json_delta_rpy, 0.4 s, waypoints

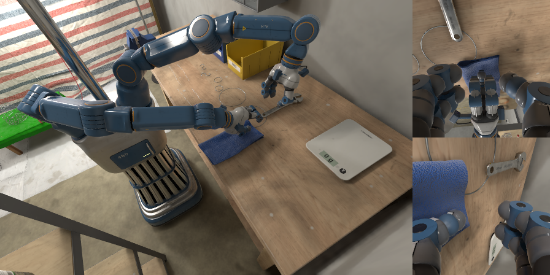R 436 473 60, 6 79 -61, 3 61 79, 34, tips 0 -29 116, 15 28 118, -15 28 118. L 440 572 136, 3 -34 -94, 100 -6 5, 40, tips 0 32 116, 15 -30 117, -15 -31 117. Camera 825 170 642, -58 18 -80, 47 87 -14

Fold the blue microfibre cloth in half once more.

{"right": {"position": {"x": 3.6, "y": -35.8, "z": 30.0}, "rotation": {"roll": -0.6, "pitch": 0.1, "yaw": 0.0}, "grip": 0.64, "thumb": {"thumb_x": 0.0, "thumb_y": -22.4, "thumb_z": 0.1}, "index": {"index_x": 0.0, "index_y": 22.1, "index_z": 0.1}, "middle": {"middle_x": 0.0, "middle_y": 22.1, "middle_z": 0.1}}, "left": {"position": {"x": 0.9, "y": -0.7, "z": -0.5}, "rotation": {"roll": 0.6, "pitch": 0.0, "yaw": 0.0}, "grip": 0.36, "thumb": {"thumb_x": 0.0, "thumb_y": 0.7, "thumb_z": 0.1}, "index": {"index_x": 0.1, "index_y": -1.1, "index_z": 0.7}, "middle": {"middle_x": 0.7, "middle_y": 0.5, "middle_z": 0.2}}}
